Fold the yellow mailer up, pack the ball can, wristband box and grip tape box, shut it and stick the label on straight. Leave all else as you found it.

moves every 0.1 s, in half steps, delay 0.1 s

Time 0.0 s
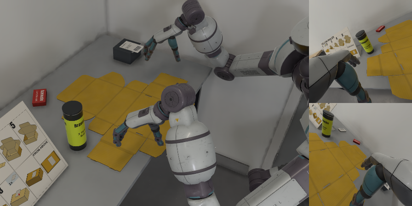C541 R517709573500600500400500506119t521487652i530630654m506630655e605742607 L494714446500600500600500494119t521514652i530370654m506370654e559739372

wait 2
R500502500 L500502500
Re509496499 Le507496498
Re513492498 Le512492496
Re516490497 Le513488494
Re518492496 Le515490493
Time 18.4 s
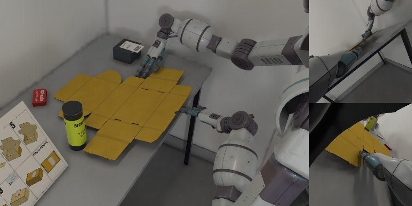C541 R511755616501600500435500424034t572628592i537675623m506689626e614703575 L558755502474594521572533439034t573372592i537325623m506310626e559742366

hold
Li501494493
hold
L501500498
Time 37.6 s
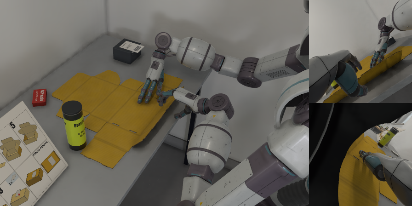C541 R509758571497600496456495410035t572628592i537677619m506690625e621720563 L525734513452583528571556457062t521483653i530401655m506401655e537732378

L483526513505496508500
Rm502482517 L492512505
hold
hold
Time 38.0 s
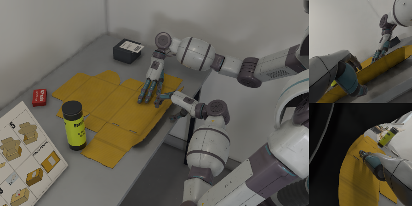C541 R509758571497600496456495410035t572628592i537677619m506690625e621720563 L521739515446579529569562462061t521482653i530401655m506401655e538733379

Lt500499500i500501500m500501500
Lt500496500i500504500m500504500
Lt500495500i500505500m500505500
Li500505500m500505500
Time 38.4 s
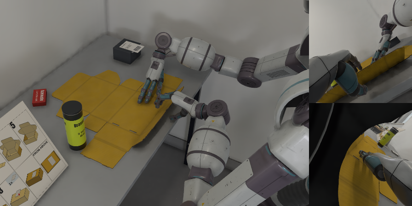C541 R509758571497600496456496410035t572628592i537677619m506690625e621720563 L522739515446579530569562461057t521481653i530404655m506403655e538733379

Rm501481518 Lt500496500i500506500m500505500
Lt500496500i500506500m500505500
Li500506500m500505500
Lt500496500i500506500m500505500
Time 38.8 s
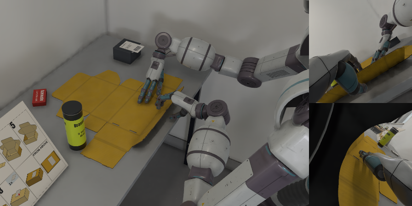C541 R509758571497600496456495410035t572628592i537677619m506690625e621720563 L522739515446579530569562461045t522476653i530411655m506409655e538733379

Lt500496500i500506500m500505500
Lt500496500i500506500m500505500
Lt500496500i500506500m500505500
Lt500495500i500506500m500505500
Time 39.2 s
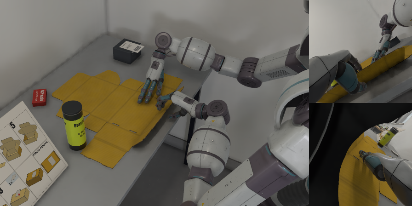C541 R509758571497600496456495410035t572628592i537677619m506690625e621720563 L522739515446579530569562461034t522471653i530418655m506416655e538733379

Lt500495500i500506500m500505500
Lt499495500i500506500m500505500
Rm501481518 Lt499495500i500506500m500505500
Lt500495500i500507500m500505500
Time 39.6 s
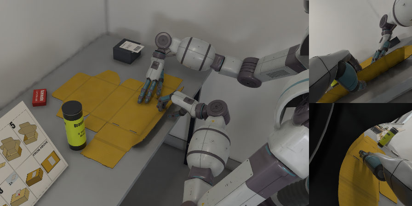C541 R509758571497600496456495410035t572628592i537677619m506690625e621720563 L522739515446579530569562461022t521466653i530425655m506422655e538733379

Lt500495500i500507500m500505500
Lt500495500i500507500m500505500
Lt500495500i500505499m500505500
Lt500495500m500505500
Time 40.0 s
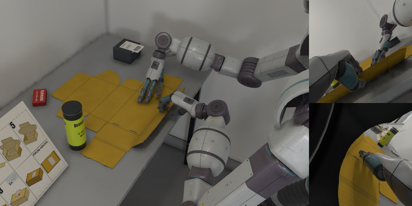C541 R509758571497600496456495410035t572628592i537677619m506690626e621720563 L522739515446579530569562461009t521460653i530433656m506428655e538733379

Lt500494500m500505500
Lt500494500m500505500
Lt500494498i500505499m500501499
Lt501487495i499511496m500503498
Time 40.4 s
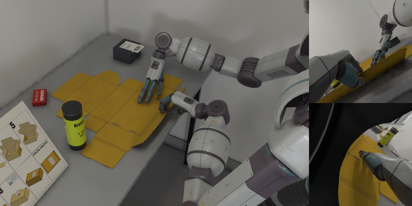C541 R509758571497600496456495410035t572628592i537677619m506690626e621720563 L522739515446579530569562461001t522455654i530434655m506434655e538733379

Lt502479491i499517493m500505496
hold
Lt502478492i499517493m501506498
L499502502500500500500m501505498
hold
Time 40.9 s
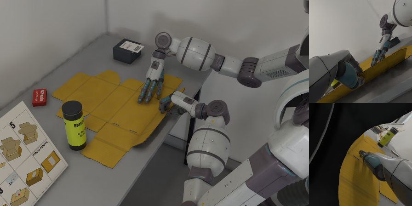C541 R509758571497600496456495410035t572628592i537677619m506690626e621720563 L522739516446579530569562462000t521454653i528436655m506435653e538733379

Lt503478492i501517493
R507500509
R510476519512502491500
R511462534512504491500
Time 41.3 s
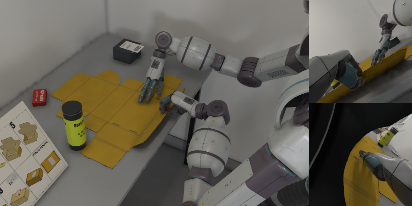C541 R510757572498600497456496410033t572628592i537677619m507685631e622719564 L522739516446579530569562462000t521454653i528436655m506436653e538733379

R508462548509506493500m500485512
R509468558506506496500m500492506
R510474561503504499500m499509492
R513480564501504498500m499516487
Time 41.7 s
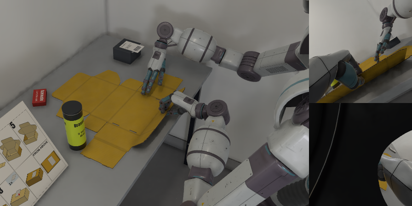C541 R512749582501600501452501412025t572628592i537677619m507668645e622715568 L522739516446579530569562462000t521454653i528436655m506436653e538733379

R512486566501506498500m499515487
R510490567m500511489
R510494565502504501500
R510498565502506501500
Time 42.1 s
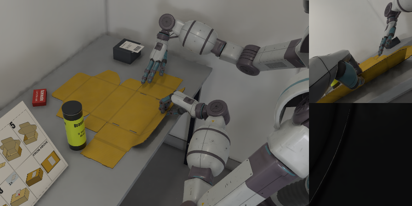C541 R515746597501600500450501414034t572628592i537677619m506687629e621709573 L522739516446579530569562462000t521454653i528436655m506436653e538733379

R511500564
R507500545501502498500
R501500520501502498500
R499502502
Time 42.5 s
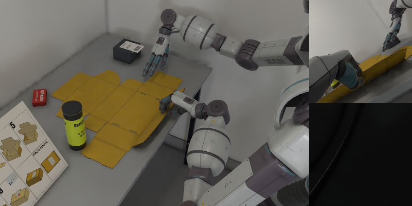C541 R517745608501600500447501415035t572628592i537677619m507689626e620704577 L522739516446579530569562462000t521454653i528436655m506436653e538733379

hold
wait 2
R500502500
R500504500
hold
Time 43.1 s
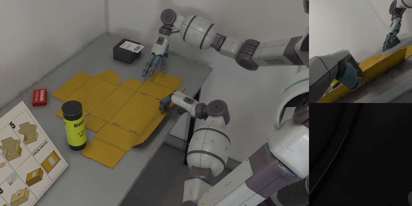C541 R517746608502600501447502415035t572628592i537677619m507689626e620704577 L522739516446579530569562462000t521454653i528436655m506436653e538733379

Li501518492m500504498
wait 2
Rt504494502
Rt503494502
Rt516489503
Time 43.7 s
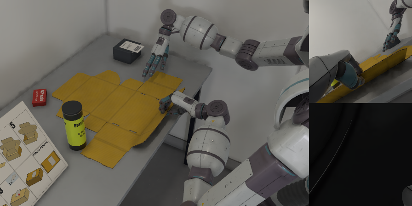C541 R517746608502600501447502415036t573627592i537677619m507689626e620704577 L521739516446579530569562462000t521454653i529437655m506436653e538733379

Rt534478502
Rt534477501
Rt530475500
Rt525472498
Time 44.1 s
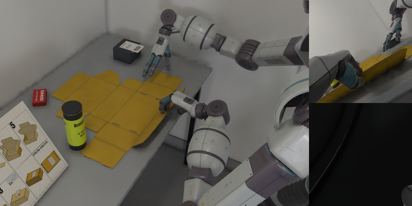C541 R517746608502600501447502415056t603607596i537677619m507689626e620704577 L521739516446579530569562462000t521454653i529437655m506436653e538733379

Rt521470498
Rt515468503
Rt512460504
Rt507455507
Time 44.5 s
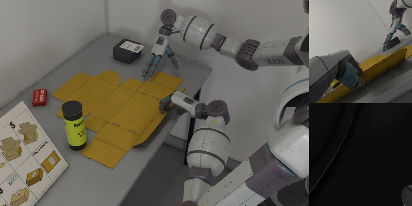C541 R517746608501600501447502415090t630572595i537677619m507689626e620704577 L521739516446579530569562462000t521454653i529437655m506436653e538733379

Rt502454506
Rt496454504 L501502498t503478492m500503499
Rt494459500 L510498491499500497500
Rt493466497 L519492482498500495500
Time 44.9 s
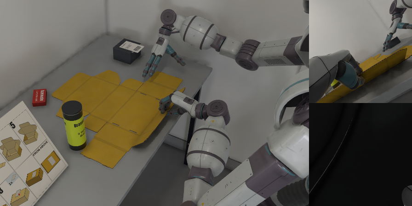C541 R517746608502600501447502415119t635517603i537677619m507689626e620704577 L522739515446579530569562462000t521454653i529437655m506436653e538733379

Rt491470496 L523488478496500494500
Rt490478499 L523484478494500494500e498498495
Rt493487500 L522480480496500494500
Rt495493502 L519474483496500492500
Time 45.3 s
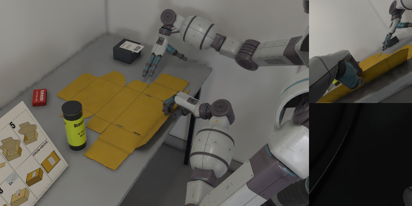C541 R517746608502600501447502415119t624477601i537677619m507689626e620704577 L526737511449582528571558461000t521454653i529437655m506435654e539734377

Rt493496506 L516472485496500492500
Rt488495510 L511466487496500494500e492496510
Rt487495511 L508466490496500494500
Rt486496510 L506464494496500494500
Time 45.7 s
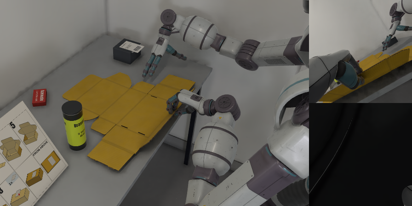C541 R517746608502600501447502415119t615469607i537677619m507689626e620704577 L530731508453584526574554459000t521454653i529437654m506435654e539733377

Rt484495509 L503464497494500494500
Rt481492508 L501462498496500494500e486492527
Rt477494511 L500462500496500492500
Rt475496511 L497462501496500492500
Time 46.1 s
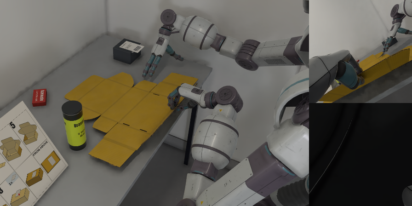C541 R517746608502600501447502415119t595465621i537677619m507689626e620704577 L531724506457587524576549458000t521454653i529437654m506435654e537732381

Rt477497509 L497462501496500494500
Rt479498507 L497464501496500494500e485490531
Rt477499506 L497464503496498494500
Rt480499504 L495462502496498494500
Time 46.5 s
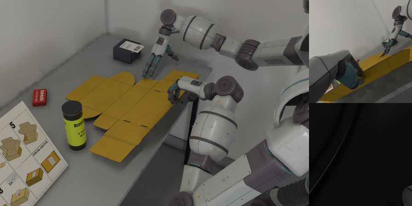C541 R517746608502600501447502415119t566461634i537677619m507689626e620704576 L530716507462590521579544456000t521454653i529437654m506435654e534731387

Rt482499502 L495462502496500494500
Rt480500502 L497462503496500494500
Rt479501502 L495462502496500494500e483486534
Rt483501501 L495464502496500494500
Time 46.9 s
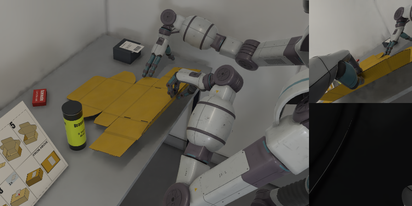C541 R517746608502600501447502415119t541461639i537677619m507689626e620704577 L530708507466592518581539456000t521454653i529437654m506435654e532729395

L495478502
hold
L500498500
hold
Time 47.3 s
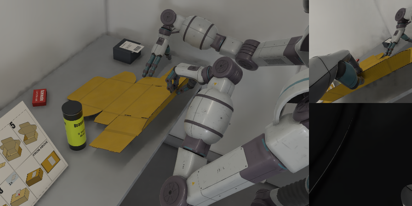C541 R517746608502600501447501415119t524463641i537677619m507689626e620704576 L529703507468593517582536455000t521454653i529437654m506435654e530727399

hold
hold
R504504506502500501500 L497492501501498498500
R509508512503498499500 L497484501499498496500
R510514514503498497500 L497482501498498495500
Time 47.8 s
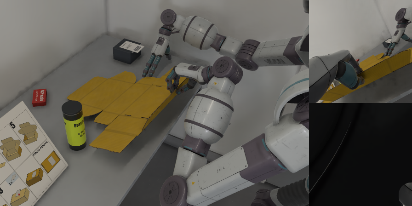C541 R517746608501600501447502415119t524463641i537678619m507689626e620704577 L529703507468593517582536455000t521454653i529437654m506435654e530727400

R507516511503498497500 L497484503497496497500
R504518506504498499500 L495484502e507504528
R504516501504498499500 L497482503499496497500t504479492m500505497e530520534
R501516496503498497500 L499480504e573546552
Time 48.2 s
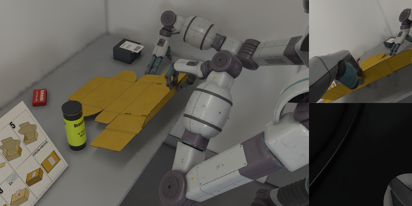C541 R518750611503600504449505414119t524463641i537678619m507689626e620704577 L528699508470594515584533457000t521454653i529437654m506434654e530727405

R498512493 L497480503499496497500e606560564
R494514487503498499500 L496484501497494497500e603552563
R492508487504498499500 L496486501e575530553
R493504489 L498492499
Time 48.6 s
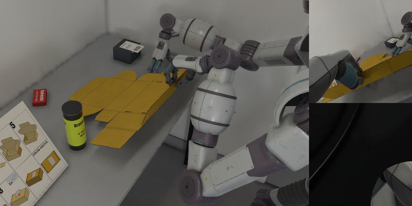C541 R518753609504600506450507414119t524463641i537678619m507689626e620705576 L527695508474596513586529459000t521454653i529437654m505434654e548737417

R496502494501500498500 L498498499499498502500
hold
R500500500
hold
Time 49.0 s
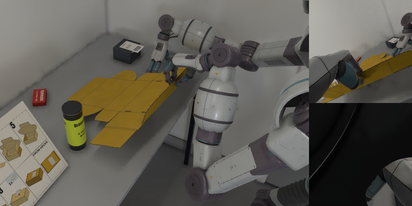C541 R517753608505600507450509414119t524463641i537678619m507689626e619705576 L527694508473596512587530460000t521454653i529437654m505434654e553739421

hold
hold
R502498501
hold
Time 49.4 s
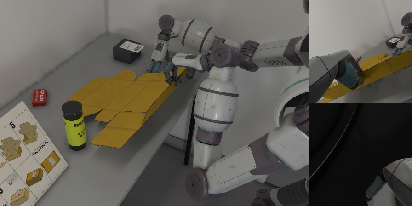C541 R517753608505600507450509414119t524463641i537678619m507689626e620705576 L527694508473595512587530460000t521454653i529437654m505434654e553739421

hold
hold
R494500487
R487502476
R485502471
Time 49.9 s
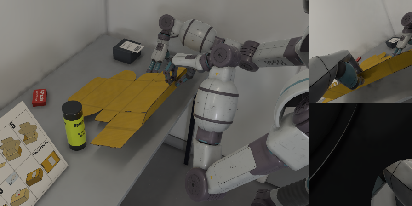C541 R517753607505600507450509414119t524463641i537678619m507689626e620706576 L527694508473595512587530460000t521454653i529437654m505434654e553739421

R486500474
R486500474
R484502473
R485500471
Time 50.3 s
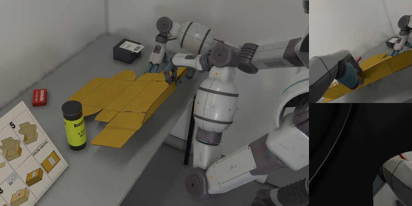C541 R514753601505600507450509414119t524463641i537678619m507689626e619708574 L527694508473595512587530460000t521454653i529437654m505434654e553739421

R485500471
R485502471
R485502471
R487500472
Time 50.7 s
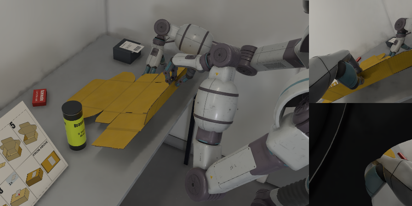C541 R511754595505600507450509414119t524463641i537678619m506689627e617709572 L527694508473595512587530460000t521454653i529437654m505434654e553739421

R487500472
R485502471
R486500469
R486500469m501501499 Lt505479493
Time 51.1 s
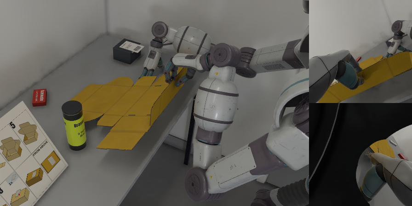C541 R508754590505600507449509414119t524463641i537678619m505689627e615711570 L527694508473596512587529460000t521454652i529437655m505435653e553739421

R488500470
R489500472
R490500475
R493500485
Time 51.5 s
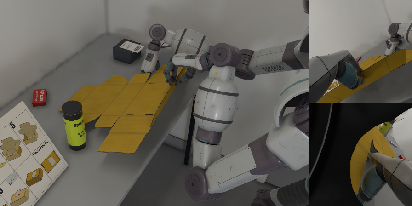C541 R505754584505600507450509414119t524463641i537678619m506690626e614712567 L527694508473596512587529460000t521454653i529437655m505436653e553739421

hold
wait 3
R498500499
hold
hold
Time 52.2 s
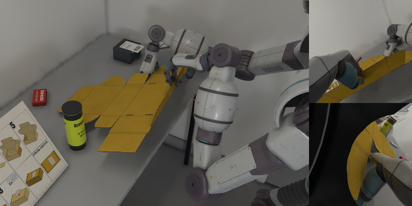C541 R504754582505600507450509414119t524463641i537678619m506690626e613712567 L527694508473595512587530460000t521454653i529437655m505436653e553739421

hold
R500498500 L506516496501502503500
L513532494504502508500
L516540491505500510500i499519491m501502499
R498496499 L516536491505500510500
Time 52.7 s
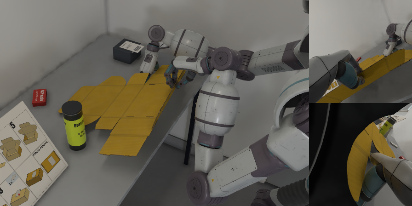C541 R504754582505600507450508414119t524463641i537678619m506690626e613712567 L528697508471595513586532460000t522454653i529436655m505436653e555741416

L515538493505502510500
R500498500 L513542494505502510500t501478492i494517492
L513542494505502510500
L513540494505502510500
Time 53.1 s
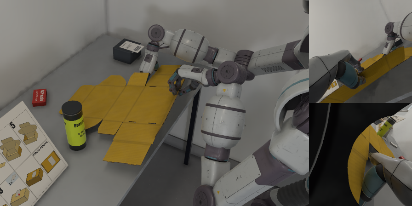C541 R503753582505600507450508414119t524463641i537678619m506690626e613712567 L531705506463591517583540462000t525455653i535437655m506437652e559745404

R500498500 L513538494505500510500e514506443
L512540496505500510500i498519491
Rt500498498 L510540495505502510500
L508540495505502510500
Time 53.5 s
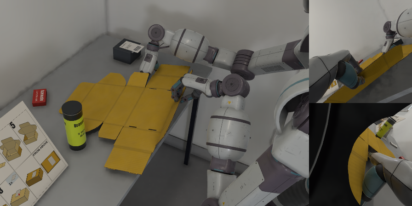C541 R503753582505600507450509414119t524463641i537678619m506690626e613712567 L533713505456588520580548463000t522454653i529436655m506437653e563747393

R500498500 L510538495504500512500i503520491m500501500e511502453
Rt500500501 L511540493504500512500
R500498500t500501501 L508542495505500510500
Rt501501501 L506542494505502510500t500481493i499516493m500502499e509498457
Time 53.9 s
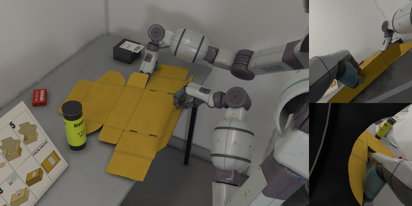C541 R503753582505600507450509414119t524462640i537678619m506690626e613712567 L535722504449583523575556465000t524451652i529439653m506437653e566748382

Rt501499499 L506542496505502510500
Rt504501500 L505542498505500510500t498481493i497515493m500503498
Rt505501500 L504542499505500510500t496480493i494513494e506496470
R500498500t500499499 L504542499505502510500
